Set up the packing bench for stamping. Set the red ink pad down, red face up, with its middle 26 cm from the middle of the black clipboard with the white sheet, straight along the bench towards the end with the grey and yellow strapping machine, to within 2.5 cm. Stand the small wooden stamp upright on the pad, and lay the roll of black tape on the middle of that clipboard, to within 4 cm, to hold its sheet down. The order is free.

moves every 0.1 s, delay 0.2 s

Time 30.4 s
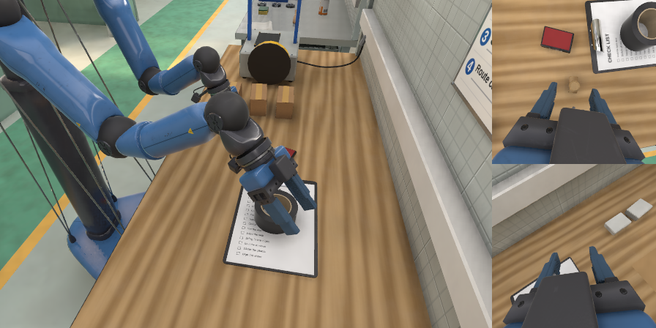C543 R527615336558570459442500419058e430610392 L496645446538591480454500411064e420631502

L499500501500499500500
hold
L500500500500500500500
L501503499
L503508498
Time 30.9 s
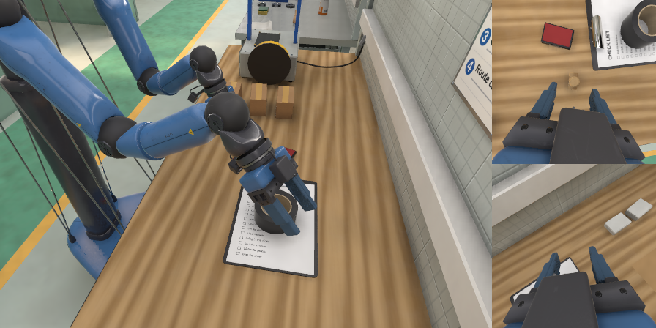C543 R527616336558570459442500419058e430610392 L495645446538591481454500411064e420631502

L506515497
L508521497
L508523496
L507519496
L506514497500500500476
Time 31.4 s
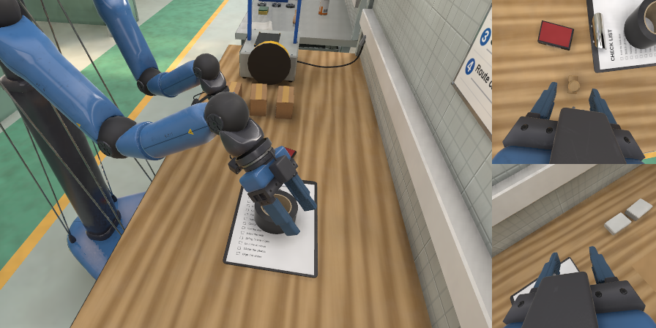C543 R527616336558570459442500419058e430610392 L498652445537591481454500411064e420631503

L504511498
L502507499
L501503500
hold
hold
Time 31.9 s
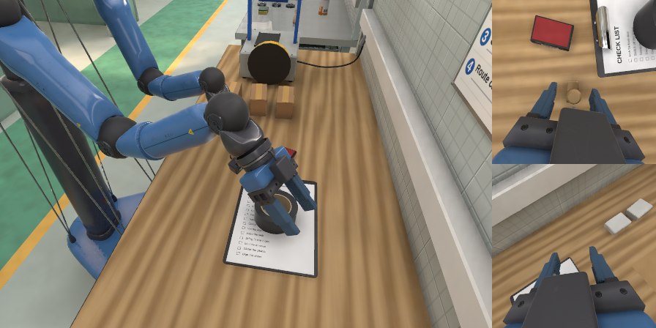C543 R527616336558570459442500419058e430610392 L501660443537591481454500411058e420631503

L499499500500500500460
hold
L500500500
hold
L500497500
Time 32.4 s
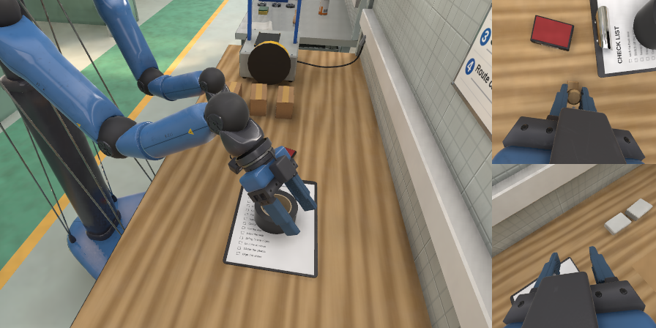C543 R527616336558570459442500419058e430610392 L501660443537591481454500411025e420631503

L500492500
L500484500
L500477500
L499475500
L500479500
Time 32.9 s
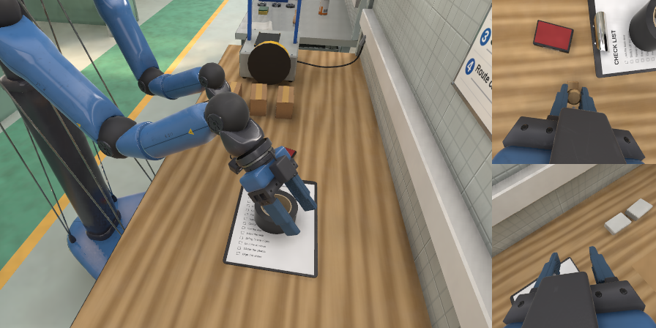C543 R527616336558570459442500419058e430610392 L501655443537591481454500411025e421631502

L500487500
hold
hold
hold
hold
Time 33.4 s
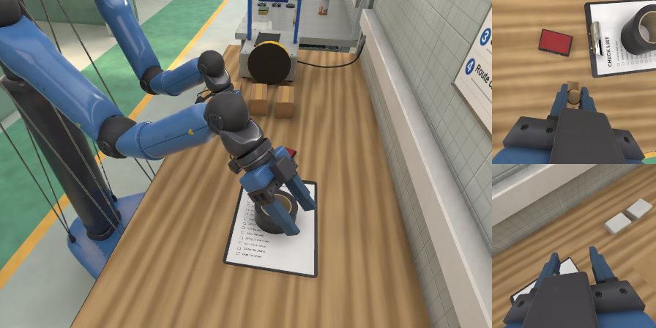C543 R527616336558570459442500419058e430610392 L501647443537591481454500411025e423629500

L508499501
L518498501500501500500
L529497501
L539498502500501499500
L546499502500502499500
L548500502500502500500
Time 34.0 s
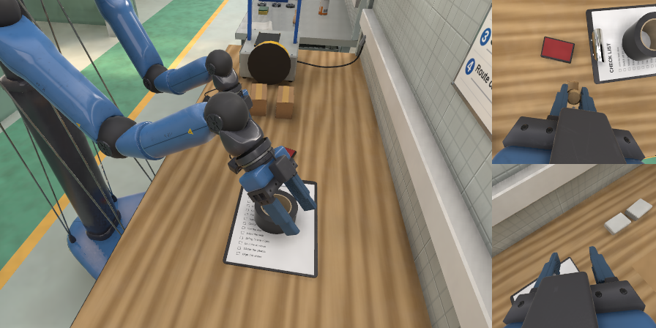C543 R527615336558570459442500419058e430610392 L508647443537591481453500412025e428626499

L546504502
L540510502499501499500
L526514501499501499500
L512516501
L504515500
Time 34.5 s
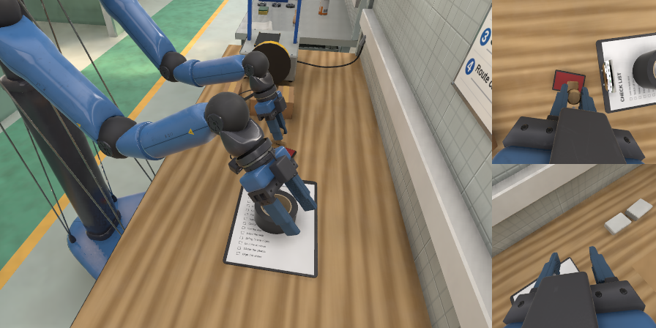C543 R527616336558570459442500419058e430610392 L533649444536591479451500413025e444613496

L500513500
L499507500
L499502500
hold
hold
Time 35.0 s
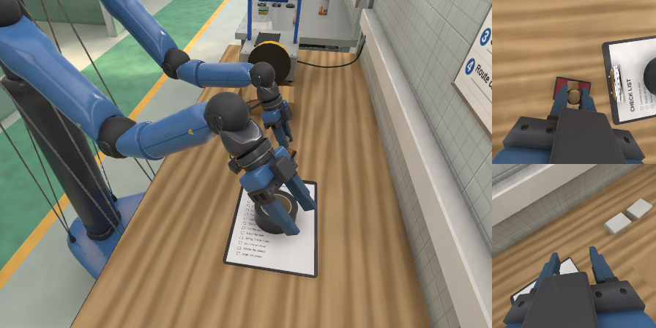C543 R527616336558570459442500419058e430610392 L536656444537591479451500413025e446612496

hold
hold
L500501500
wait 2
L500501500500501500531
hold
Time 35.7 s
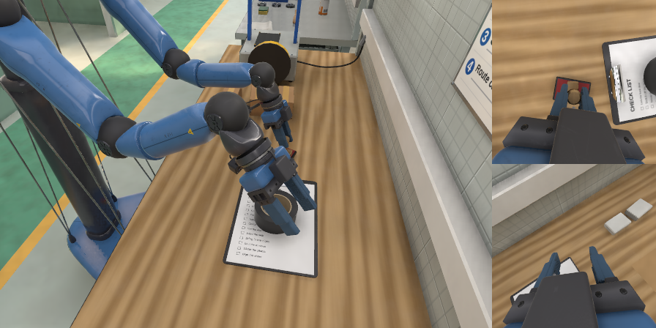C543 R527615336558570459442500419058e430610392 L536656444537591479451500413025e446612496

L500501500500500500500
hold
hold
hold
L498496501
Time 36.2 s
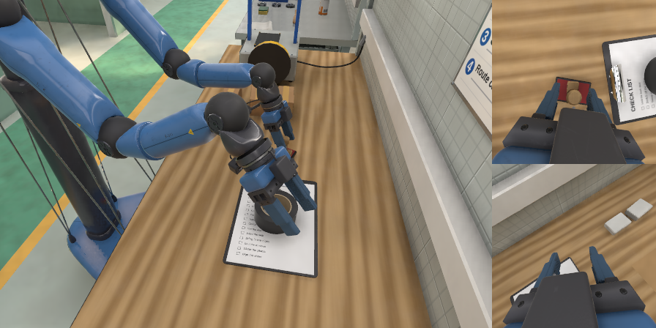C543 R527616336558570459442500419058e430610392 L536657444536591479450500413056e446612496

L497491502
L494484503
L492477504
L487470507500500500538
L480464511
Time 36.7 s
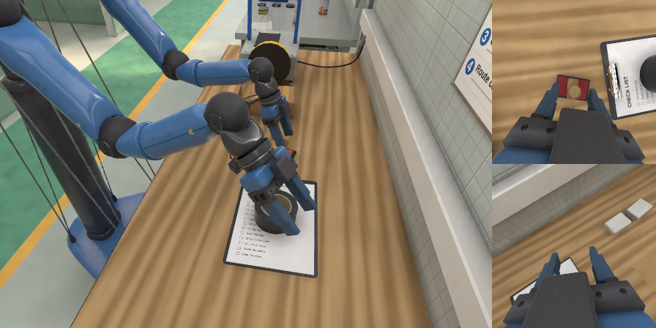C543 R527616336558570459442500419058e430610392 L534652445537591479450500413056e445613496

L474464514
L471468516
L474475514
L481482511
L489489506
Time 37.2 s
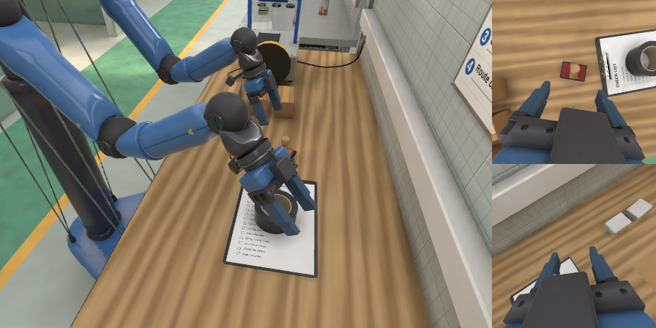C543 R527615336558570459442500419058e430610392 L521632453537590479450500413094e439619500

hold
hold
L500500500
hold
hold
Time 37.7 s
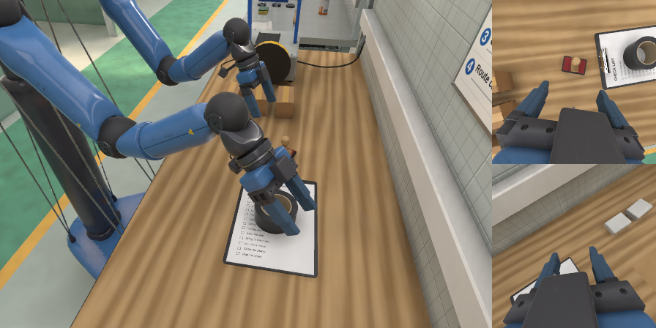C543 R527616336558570459442500419058e430610392 L518630454537591479450500413094e438620500

hold
hold
hold
hold
hold
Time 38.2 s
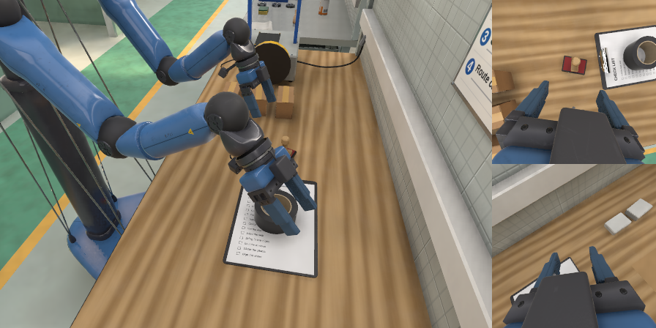C543 R527616336558570459442500419058e430610392 L518630454537591479450500413094e438620500

hold
hold
hold
hold
hold
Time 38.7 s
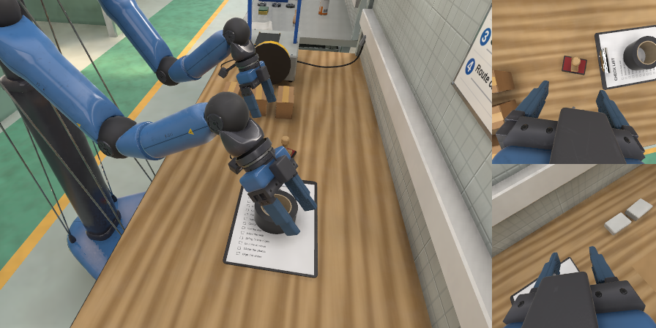C543 R527616336558570459442500419058e430610392 L518630454537591479450500413094e438620500

done
